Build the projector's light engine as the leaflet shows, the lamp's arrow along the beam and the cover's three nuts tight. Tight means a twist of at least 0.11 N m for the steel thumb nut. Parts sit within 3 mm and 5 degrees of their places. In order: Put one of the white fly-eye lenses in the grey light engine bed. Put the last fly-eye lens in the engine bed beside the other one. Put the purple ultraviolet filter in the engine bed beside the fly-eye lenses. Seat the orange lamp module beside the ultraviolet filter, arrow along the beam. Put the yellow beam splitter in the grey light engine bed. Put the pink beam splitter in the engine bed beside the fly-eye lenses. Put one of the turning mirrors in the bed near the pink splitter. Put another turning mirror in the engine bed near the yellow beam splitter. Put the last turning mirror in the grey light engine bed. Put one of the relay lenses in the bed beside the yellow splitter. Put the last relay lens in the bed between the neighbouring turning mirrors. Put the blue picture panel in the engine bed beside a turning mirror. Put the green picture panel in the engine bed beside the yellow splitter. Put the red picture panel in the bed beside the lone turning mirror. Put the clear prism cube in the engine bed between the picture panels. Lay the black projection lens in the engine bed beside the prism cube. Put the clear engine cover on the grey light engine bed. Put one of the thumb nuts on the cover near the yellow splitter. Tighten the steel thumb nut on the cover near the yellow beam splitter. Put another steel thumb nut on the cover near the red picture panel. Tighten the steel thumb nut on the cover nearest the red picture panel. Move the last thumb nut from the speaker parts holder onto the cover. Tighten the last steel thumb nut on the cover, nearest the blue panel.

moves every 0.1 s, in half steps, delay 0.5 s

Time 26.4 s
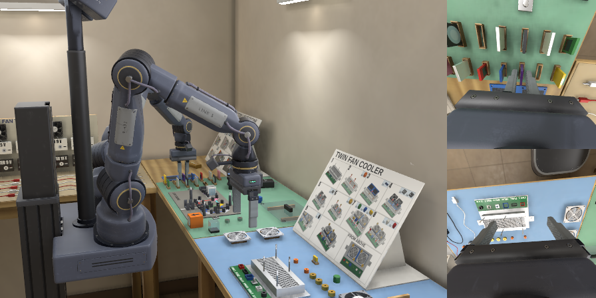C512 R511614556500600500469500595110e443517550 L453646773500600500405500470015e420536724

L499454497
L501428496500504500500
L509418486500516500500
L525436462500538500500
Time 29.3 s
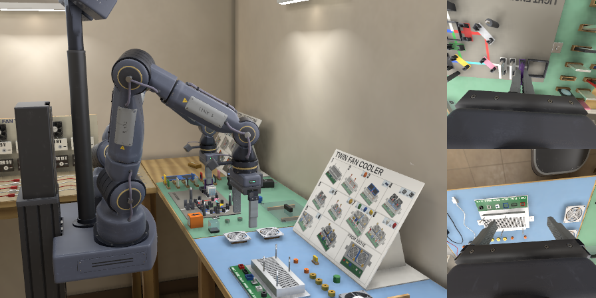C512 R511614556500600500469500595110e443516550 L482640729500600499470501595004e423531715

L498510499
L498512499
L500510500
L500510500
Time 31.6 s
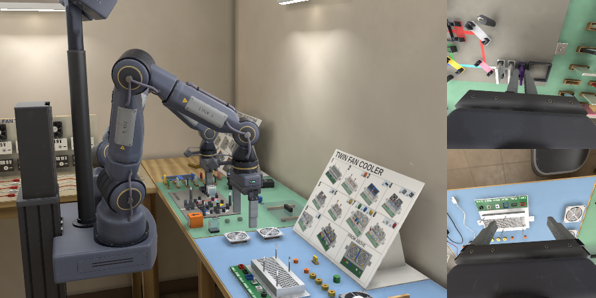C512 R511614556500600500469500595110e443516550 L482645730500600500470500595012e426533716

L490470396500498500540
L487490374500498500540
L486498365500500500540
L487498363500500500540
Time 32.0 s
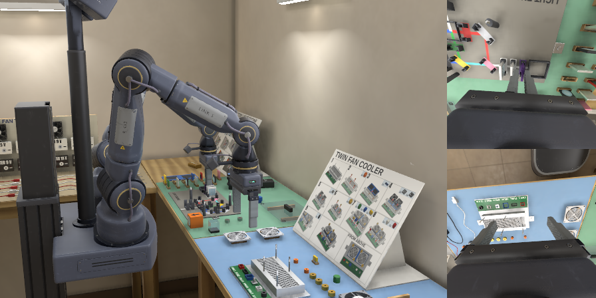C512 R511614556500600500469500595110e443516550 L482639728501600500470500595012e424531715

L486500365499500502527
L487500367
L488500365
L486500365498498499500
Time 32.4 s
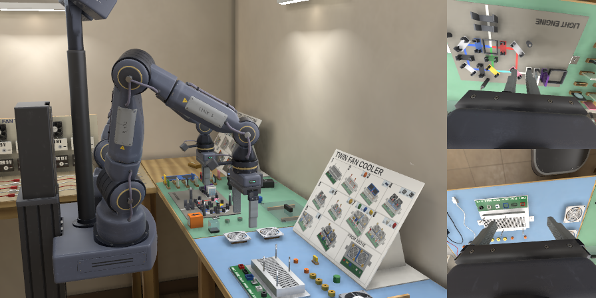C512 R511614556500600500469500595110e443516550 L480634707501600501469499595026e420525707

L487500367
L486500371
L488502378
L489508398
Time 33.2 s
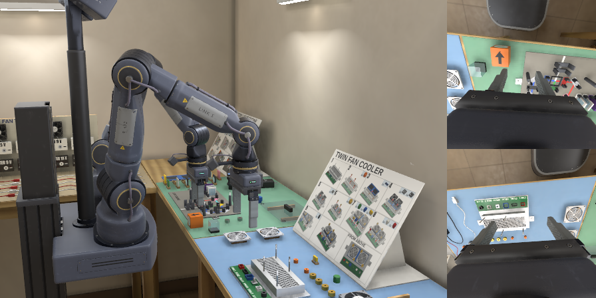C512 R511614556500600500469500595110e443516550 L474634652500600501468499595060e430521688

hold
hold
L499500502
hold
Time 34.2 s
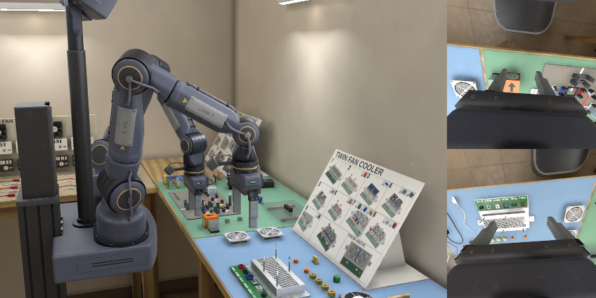C512 R511614556500600500469500595110e443516550 L473639641500600500468500595060e437523680

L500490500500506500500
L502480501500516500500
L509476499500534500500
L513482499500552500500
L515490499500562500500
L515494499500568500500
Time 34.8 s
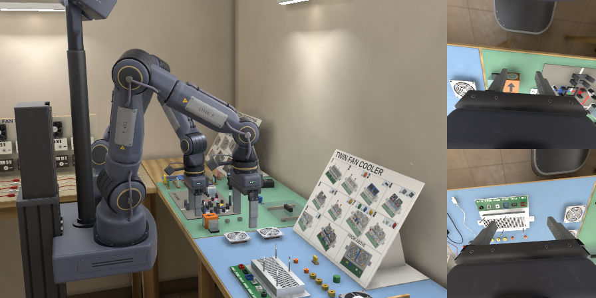C512 R511614556500600500469500595110e443516550 L473639641500600500469500595060e437523680

L516496497500570500500
L518498498500572500500
L518500498500572500500
L518500498500570500500
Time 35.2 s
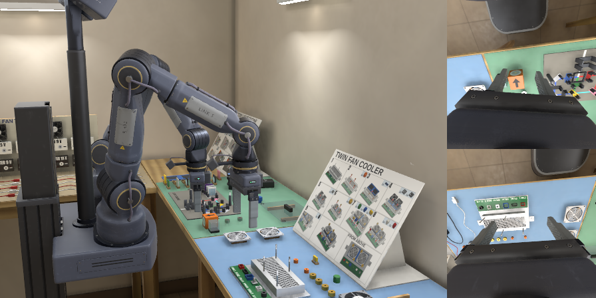C512 R511614556500600500469500595110e443516550 L476635641500600500501500600060e437524684

L518498498500568500500
L518500498500570500500
L515502499500564500500
L513508500500556500500e522522517
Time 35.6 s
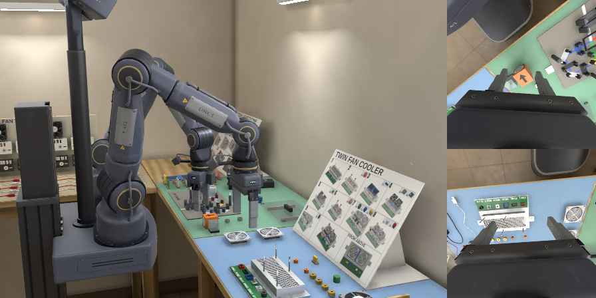C512 R511614556500600500469500595110e443516550 L479634640500600500545500590060e440526686

L511514500500546500500e522522515
L507520498500532500500
L503516499501518498500
hold
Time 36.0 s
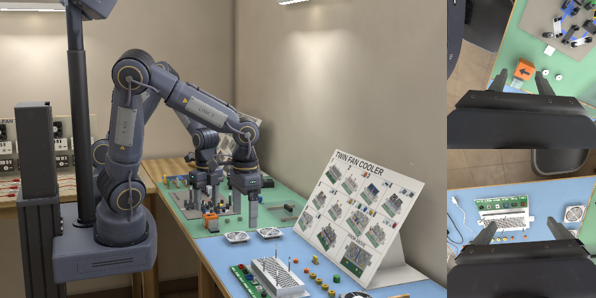C512 R511614556500600500469500595110e443516550 L483635640500600500581500558060e444530689

hold
hold
hold
hold
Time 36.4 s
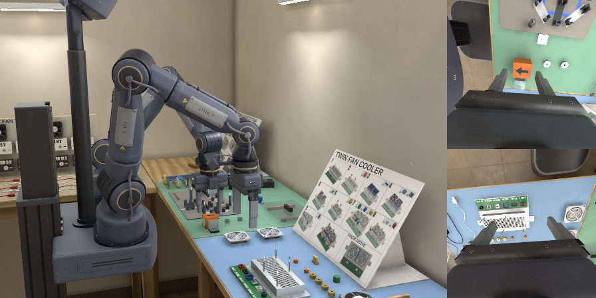C512 R511614556500600500469500595110e443516550 L486638639500600500595500532060e448534692

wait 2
L497514501497500501500
L498530499
L497540501
L498538499
L497524501
L497510501500500500460
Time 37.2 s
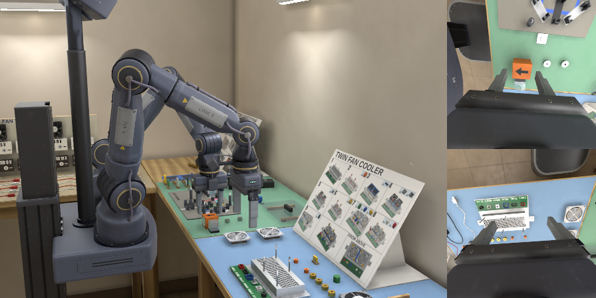C512 R511614556500600500469500595110e443516550 L486638639500600501595499531060e449534691

L497500501500500500460
L497498501500500500460
hold
L499498502500500500460
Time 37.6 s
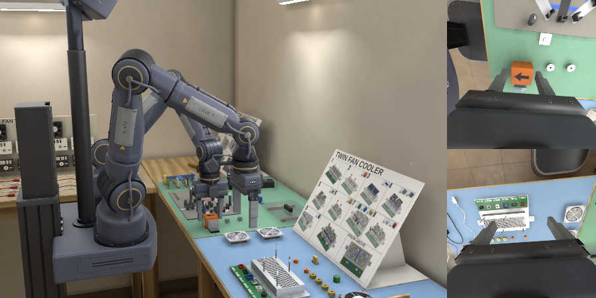C512 R511614556500600500469500595110e443516550 L486645639500600500595501531060e453537690

L497498501500500500490
L498496499500500500490
L498482499501500498490
L499460502
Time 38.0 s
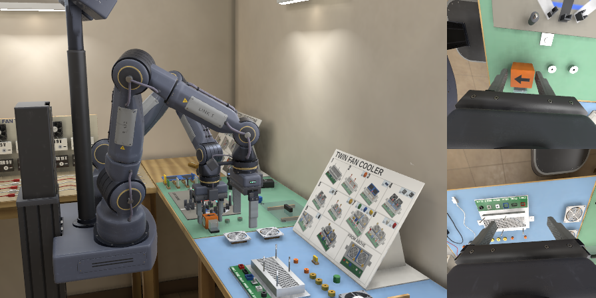C512 R511614556500600500469500595110e443516550 L486647639499600500595501531053e453538690

L498430506498498499500
L496414518498492499500
L493430559500474500500
L489460605501454503500
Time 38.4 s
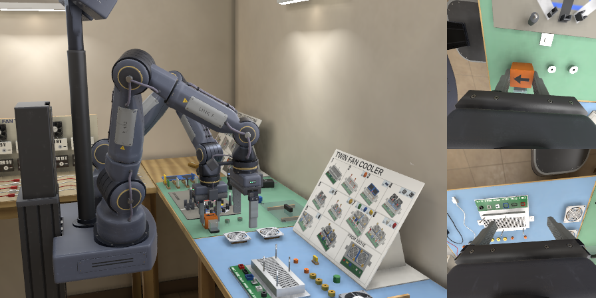C512 R511614556500600500469500595110e443516550 L486647639499600500595501531043e453538690

L487486634499440502500
L486496640500436500500
L486498640500438500500
L487498638502438501500
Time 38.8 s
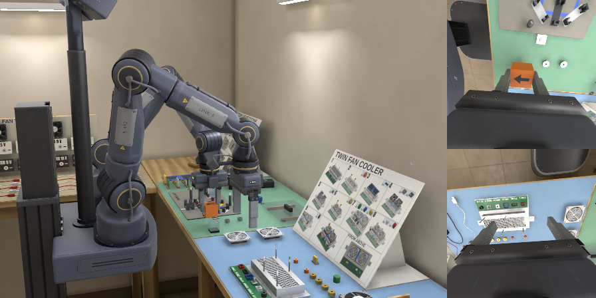C512 R511614556500600500469500595110e443516550 L485632641501600499594500535043e442530695

L488498636502438501500e452498531
L488500636502440501500
L488500641500438500500
L488498636500440500500
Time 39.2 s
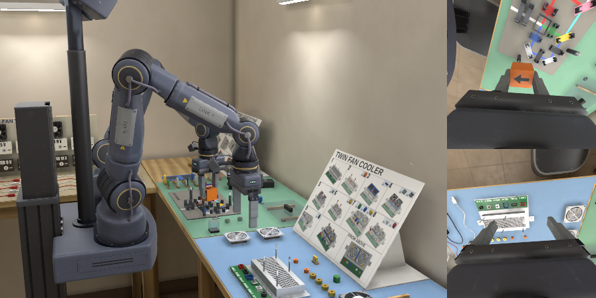C512 R511614556500600500469500595110e443516550 L484630668500600499572501570043e428526704

L488498636502438501500
L486498636502440501500
L486500629502442501500
L489506615502448501500
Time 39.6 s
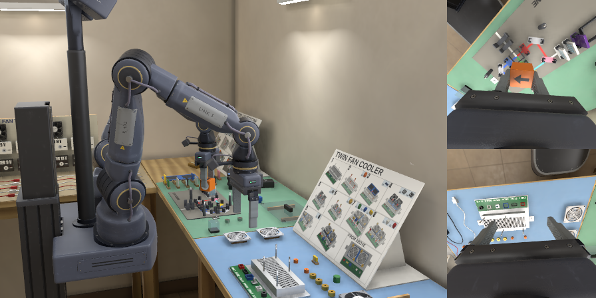C512 R511614556500600500469500595110e443516550 L482630697500600499535501594043e418526710

L494528579502464501500
L496550545501480498500
L496554516501492498500
L497544503
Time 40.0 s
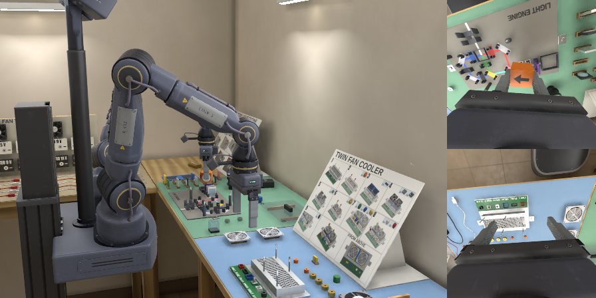C512 R511614556500600500469500595110e443516550 L480629725500600499492501600043e416528714

L499524497
hold
hold
hold
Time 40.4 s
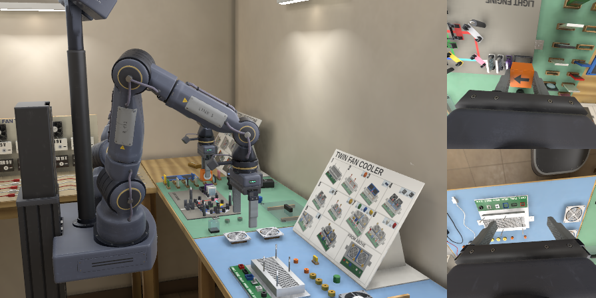C512 R511614556500600500469500595110e443516550 L479635739500600499470501596043e419531718

hold
hold
L499498497
hold
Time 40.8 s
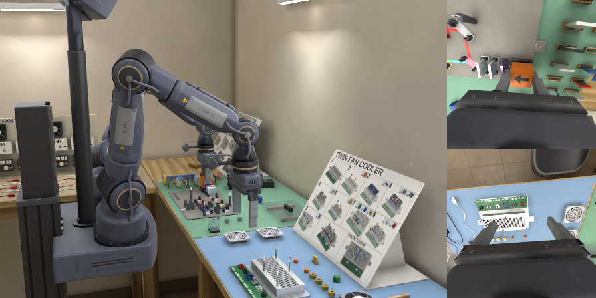C512 R511614556500600500469500595110e443516550 L479641740500600499469500595043e421534720

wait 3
L499500497
L499504497502502501500
L498508499
L498508499
L498508499
L499508497
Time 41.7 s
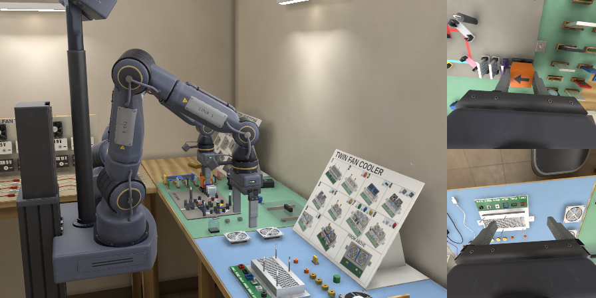C512 R511614556500600500469500595110e443516550 L479641739500600500469500595043e421533720

L499508497
L498508499
L498508499
L498506499
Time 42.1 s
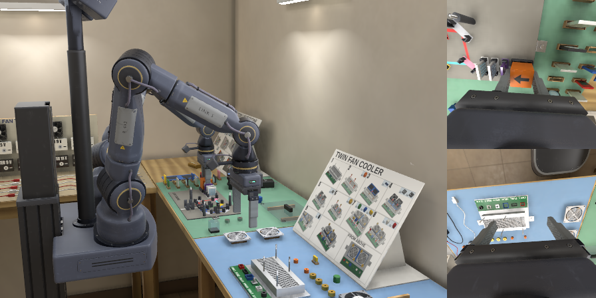C512 R511614556500600500469500595110e443516550 L479643739500600500470500595043e422534720

hold
hold
L498502499500500500515
L498502499500500500504
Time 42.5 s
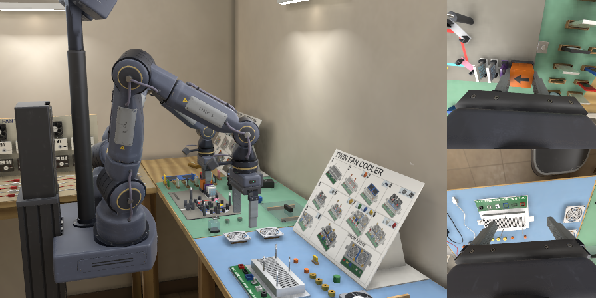C512 R511614556500600500469500595110e443516550 L479645739500600500470500595043e423535720

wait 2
L499490497
L498474499
L492454504500506500500
L481438510500516500500
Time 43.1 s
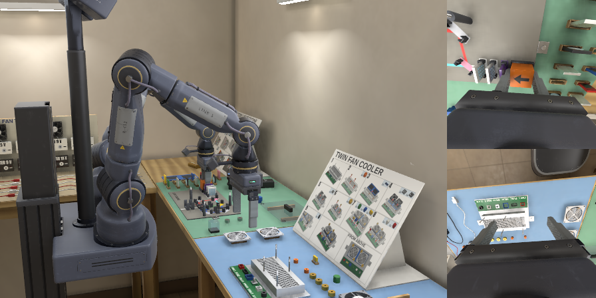C512 R511614556500600500469500595110e443516550 L479646739500600500470500595043e423535721

L463444520500534500471
L443470532500552500500
L432492539500564500500
L429498542500568500500
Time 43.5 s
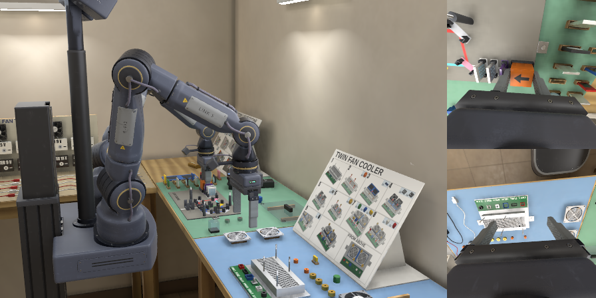C512 R511614556500600500469500595110e443516550 L479643739500600500470500596047e421533720

L428498539500570500500
L427498541500570500500
L427500541500570500500
L427500541500570500500
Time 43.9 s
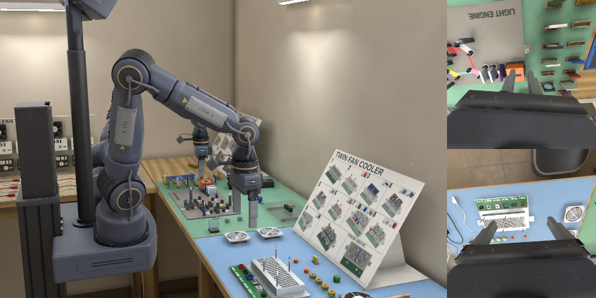C512 R511614556500600500469500595110e443516550 L473634743500600500492500600018e414530718

L428500539500570500500
L430498540500570500500
L430500538502568501500
L435502538502562501500
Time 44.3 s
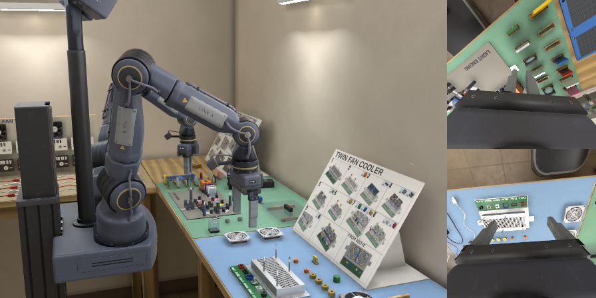C512 R511614556500600500469500595110e443516550 L456634753500600500545500589018e402528719

L449508528500548500500
L470520517500530500500
L487522506500514500500e493512514
hold
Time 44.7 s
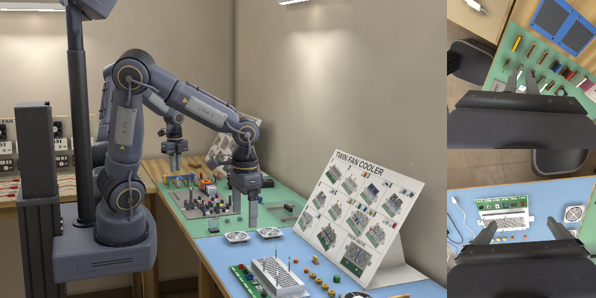C512 R511614556500600500469500595110e443516550 L444634761500600500578500562018e397528719

hold
hold
hold
L499512497
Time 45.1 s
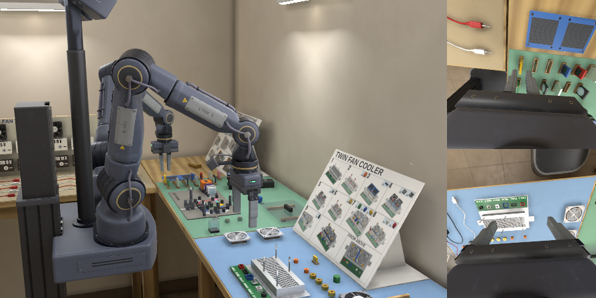C512 R511614556500600500469500595110e443516550 L434637767500600500595500530018e393530721

L499528497
L499536497500498500500
L498534499
L498520499
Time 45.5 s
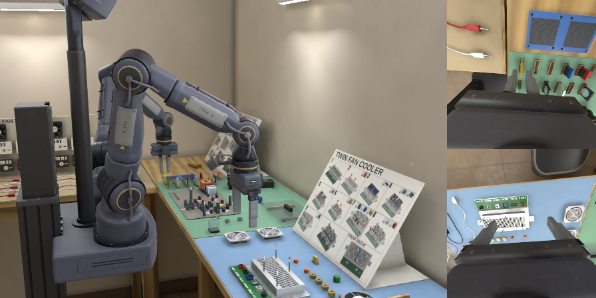C512 R511614556500600500469500595110e443516550 L433638767500600500595500530018e393530722

L499508497500500500482
hold
hold
hold
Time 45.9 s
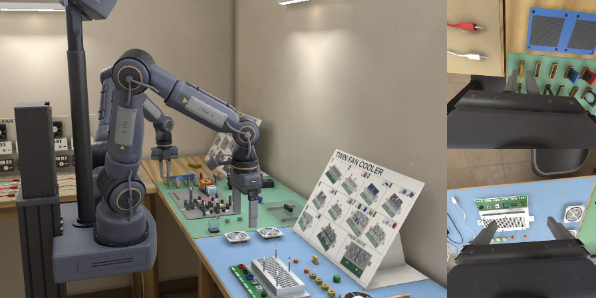C512 R511614556500600500469500595110e443516550 L434644767500600500595500531018e394532724

hold
hold
L498496499
L498482499
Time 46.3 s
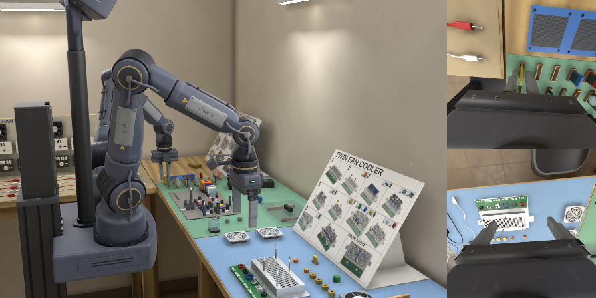C512 R511614556500600500469500595110e443516550 L434646767500600500595500531018e394533726

L499462497
L501434496
L507416488500504500500
L533430457500514500500
L562460425500524500500
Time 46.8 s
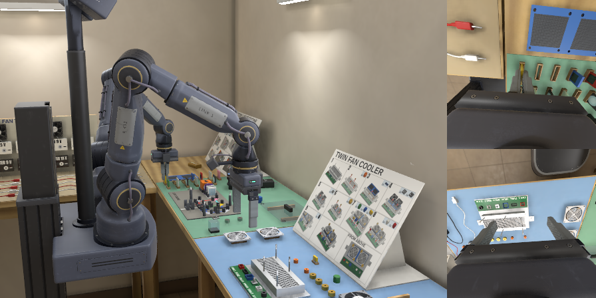C512 R511614556500600500469500595110e443516550 L434645767500600500595500531004e394533725

L579484403500530500500
L583494396500530500500
L584498395500530500500
L583500396498532499500
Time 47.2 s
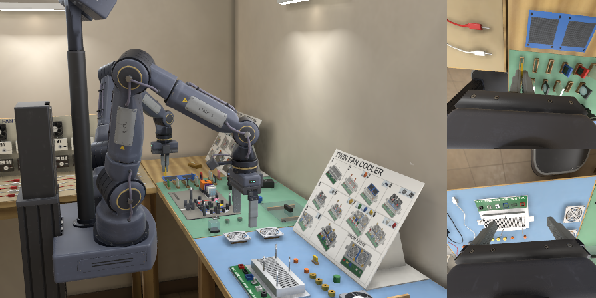C512 R511614556500600500469500595110e443516550 L435632766500600500596500529004e392527717

L583500396498532499500
L582500398500532500500
L584498395500532500500
L582498398498530499500e560524522
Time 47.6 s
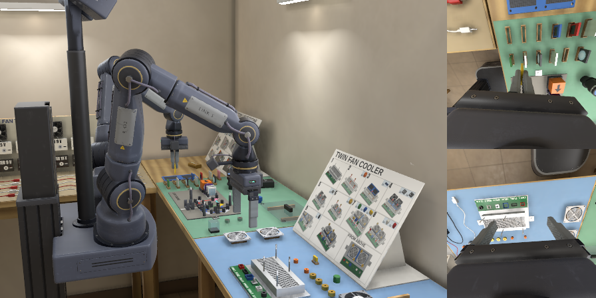C512 R511614556500600500469500595110e443516550 L451629746500600501600500509004e396525714

L582498398498530499500
L583500396500530500500
L579500401501530498500
L571506413499526497500
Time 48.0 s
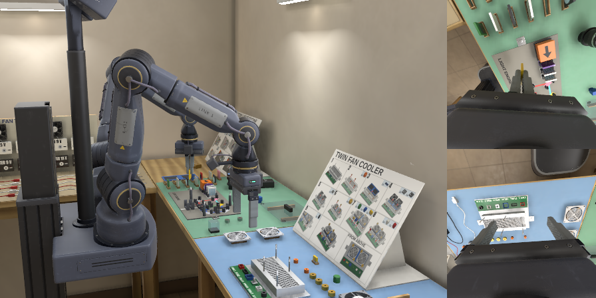C512 R511614556500600500469500595110e443516550 L466629727499600501599501489004e402526716

L549526437498520499500
L528546465500510500500
L509552486501504498500
L501542496
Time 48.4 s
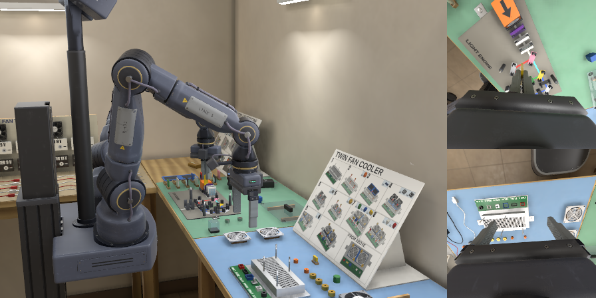C512 R511614556500600500469500595110e443516550 L483629706499600500595501467004e416531719

L498524499
hold
hold
hold
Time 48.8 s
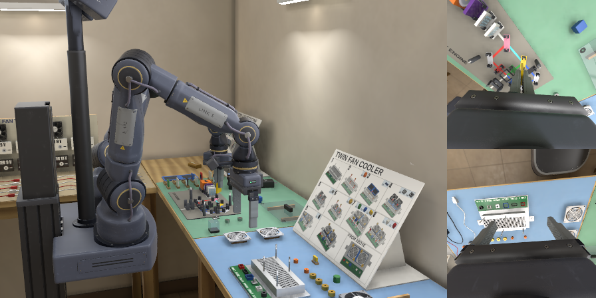C512 R511614556500600500469500595110e443516550 L493634692499600500589501454004e431537718

hold
L497498501
hold
L497500501
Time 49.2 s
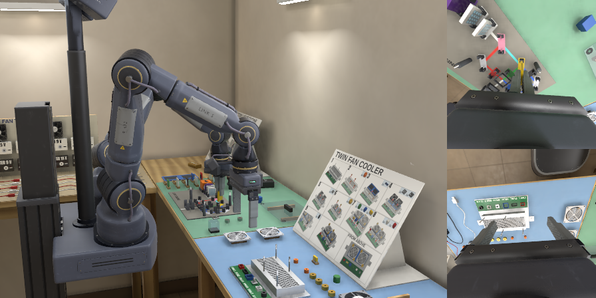C512 R511614556500600500469500595110e443516550 L494640692500600500589500454004e434539719

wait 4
L499500504
L499504504497500501500
L499508502
L498510499
L498510499
L498510499
L498512499
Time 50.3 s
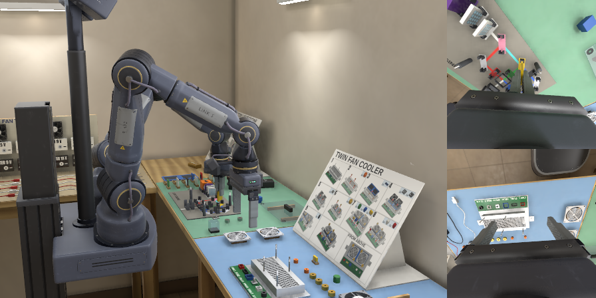C512 R511614556500600500469500595110e443516550 L494640692500600500589500454004e433539719

L498510499
L498512499
L498508499
hold
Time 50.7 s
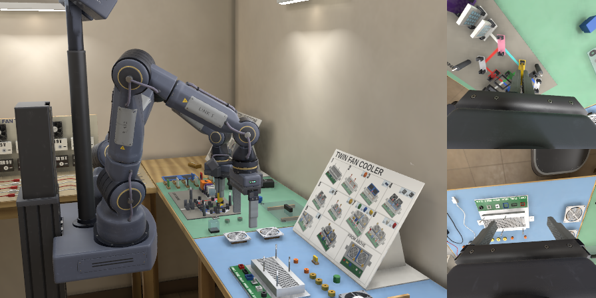C512 R511614556500600500469500595110e443516550 L494643692499600499589500454004e435541720

L498498499
hold
hold
hold
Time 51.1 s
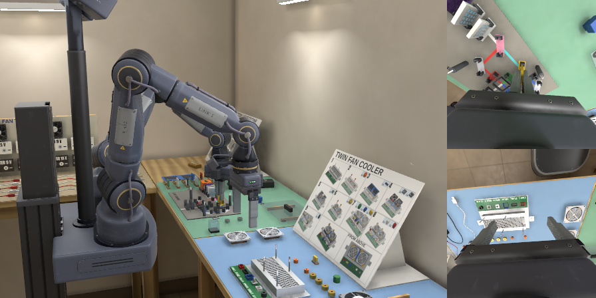C512 R511614556500600500469500595110e443516550 L494645692499600499589500454004e436542720

hold
hold
L498500499500500500514
L498500499500500500508
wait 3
L497498501
L497490501
L498476499
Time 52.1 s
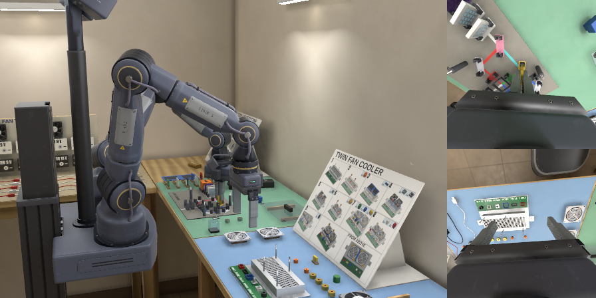C512 R511614556500600500469500595110e443516550 L494645692499600500589500454004e436542720

L500454506
L498434523500496500500
L497436554500486500506
L496462592500478500500
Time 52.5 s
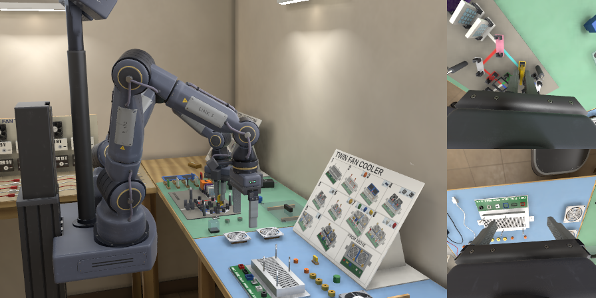C512 R511614556500600500469500595110e443516550 L494645692499600499589500454012e435541720

L494490619500472500500
L494500630500468500500
L494500630500468500500
L493500634502468501500
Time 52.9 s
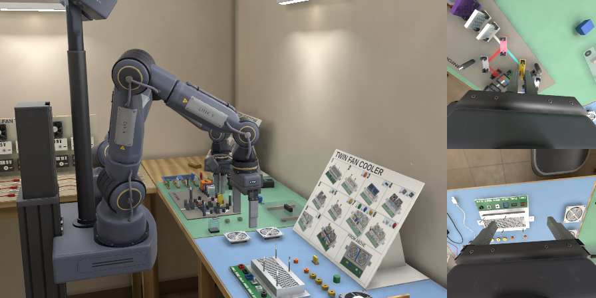C512 R511614556500600500469500595110e443516550 L494637694499600500589500455012e431538719

L495500635502468501500
L494500630500468500500
L494498630501468498500
L494498632503468499500
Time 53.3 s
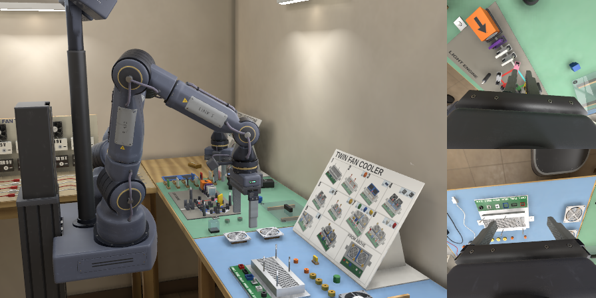C512 R511614556500600500469500595110e443516550 L494632719500600499597500475018e424538724

L495498628502468501500
L495500628502468501500e524564534
L494504619502472501500
L495512600503476499500
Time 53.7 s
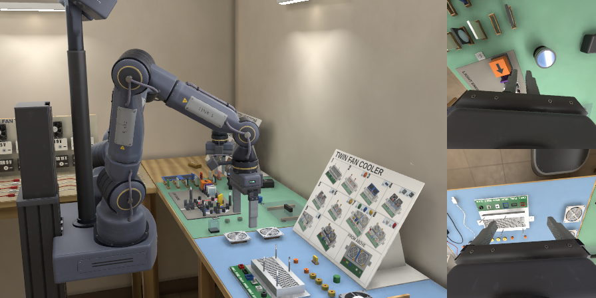C512 R511614556500600500469500595110e443516550 L493632743499600499600501495018e423543728

L498520570501482498500
L498530535
L499528508
L500516500
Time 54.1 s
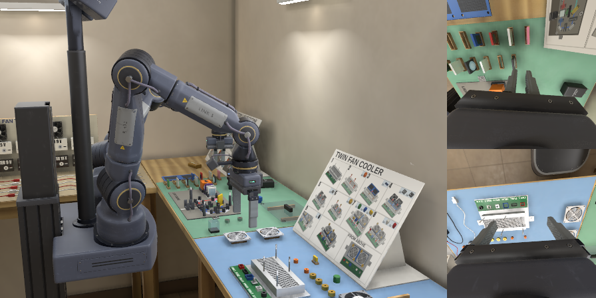C512 R511614556500600500469500595110e443516550 L493632771499600499598501518018e427553735

hold
hold
hold
hold
